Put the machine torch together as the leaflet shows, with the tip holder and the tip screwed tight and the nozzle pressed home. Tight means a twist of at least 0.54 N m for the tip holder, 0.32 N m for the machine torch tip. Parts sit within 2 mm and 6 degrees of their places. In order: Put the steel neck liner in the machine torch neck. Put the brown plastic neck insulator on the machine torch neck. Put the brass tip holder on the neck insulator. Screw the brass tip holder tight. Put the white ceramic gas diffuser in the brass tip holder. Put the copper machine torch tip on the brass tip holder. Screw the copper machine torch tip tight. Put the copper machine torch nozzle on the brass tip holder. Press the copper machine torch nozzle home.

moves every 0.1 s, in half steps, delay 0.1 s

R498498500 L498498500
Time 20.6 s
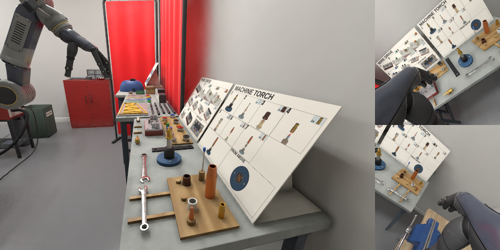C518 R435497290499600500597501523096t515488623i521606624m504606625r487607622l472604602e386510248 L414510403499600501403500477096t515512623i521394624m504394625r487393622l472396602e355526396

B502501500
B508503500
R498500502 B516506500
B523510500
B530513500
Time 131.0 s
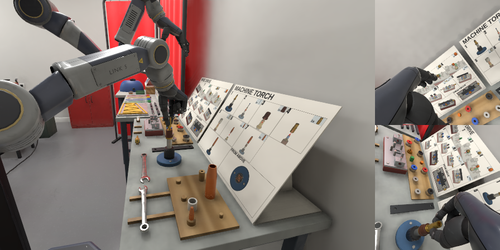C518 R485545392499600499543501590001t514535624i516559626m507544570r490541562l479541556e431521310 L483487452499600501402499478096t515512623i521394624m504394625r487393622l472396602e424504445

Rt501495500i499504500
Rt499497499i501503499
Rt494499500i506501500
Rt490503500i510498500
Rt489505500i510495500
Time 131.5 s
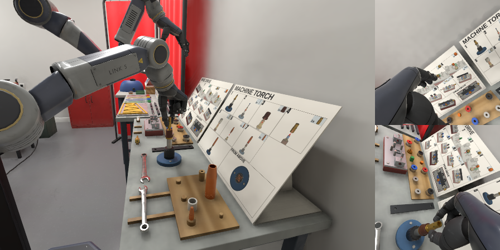C518 R485545392499600499543501590007t514531624i518562626m507544570r490541562l479541556e431521310 L483487452499600501402499478096t515512623i521394624m504394625r487393622l472396602e424504445

Rt494507500i506494500
Rt500508500i500493499
Rt507509499i496491498
Rt508509498i495490497
Rt508505499i496494498
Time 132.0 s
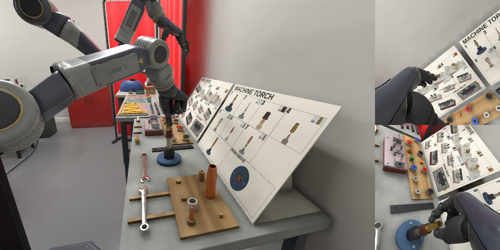C518 R485545392499600499543501590000t506540624i526554625m507544570r490541562l479541556e431521310 L483487452499600501402499478096t515512623i521394624m504394625r487393622l472396602e424504445

hold
Rt509505499i497494498
Rt509506498i497494497
Ri496493497
Rt509508497i496493496
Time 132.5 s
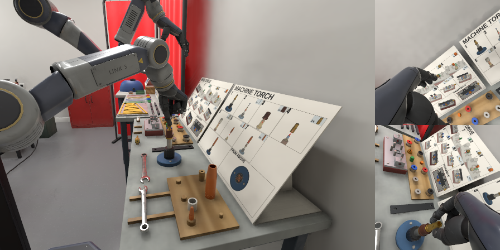C518 R485545392499600499543501590000t508538625i523555626m507544570r490541562l479541556e431521310 L483487452499600501402499478096t515512623i521394624m504394625r487393622l472396602e424504445

Rt509508497i497492497
Rt508509497i498491497
Rt507510497
Rt503498500i498501500
Rt502495500i499504500
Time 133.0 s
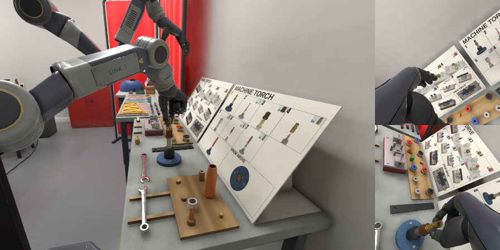C518 R485545392499600499543501590001t514535625i517559626m507544570r490541562l479541556e431521310 L483487452499600501402499478096t515512623i521394624m504394625r487393622l472396602e424504445

Ri500504499
Rt496498500i504503500
Rt491501500i508500500
Rt488505500i510496500
Rt491507500i508494500
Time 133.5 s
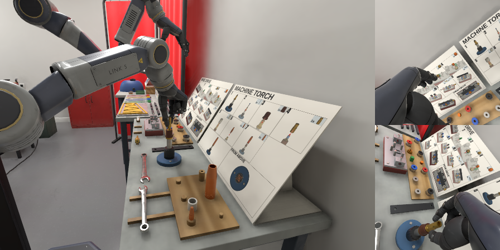C518 R485545392499600499543501590007t512531625i520563626m507544570r490541562l479541556e431521310 L483487452499600501402499478096t515512623i521394624m504394625r487393622l472396602e424504445

Rt498507499i503493499
Rt504509499i497491498
Rt508509498i494490497
Rt509505499i496494498
hold
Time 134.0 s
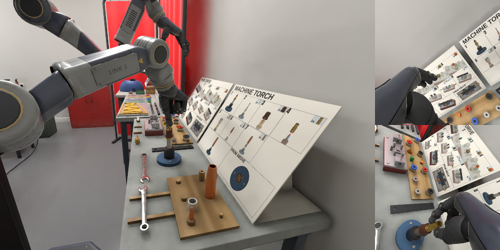C518 R485545392499600499543501590000t506540624i525554625m507544570r490541562l479541556e431521310 L483487452499600501402499478096t515512623i521394624m504394625r487393622l472396602e424504445

Ri497494498
Rt508506498
Rt509506498i496494497
Ri496493497
Rt509508497i496492497
